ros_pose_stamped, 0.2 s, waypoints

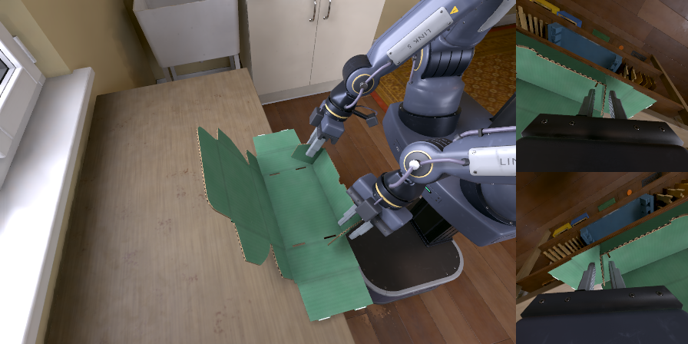R 448 -102 65, 39 0 -92, 33 93 14, 24. L 447 138 65, 38 0 -92, -33 94 -14, 25. Base. Camera 673 332 612, -10 -58 -81, -97 24 -5
right_pose: {position: {x: 0.4477, y: -0.1018, z: 0.0647}, orientation: {x: 0.182, y: 0.963, z: 0.038, w: 0.195}}
right_gripper: {position: 0.0243}
left_pose: {position: {x: 0.4467, y: 0.1377, z: 0.0645}, orientation: {x: -0.176, y: 0.965, z: -0.036, w: 0.192}}
left_gripper: {position: 0.0253}
base: {forward: 0.0000, left: 0.0000, turn_left: 0.000}

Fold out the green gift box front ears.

right_pose: {position: {x: 0.4475, y: -0.1018, z: 0.0648}, orientation: {x: 0.181, y: 0.963, z: 0.039, w: 0.195}}
right_gripper: {position: 0.0273}
left_pose: {position: {x: 0.4468, y: 0.1382, z: 0.0647}, orientation: {x: -0.172, y: 0.964, z: -0.036, w: 0.198}}
left_gripper: {position: 0.0210}
base: {forward: -0.0006, left: 0.0000, turn_left: 0.000}
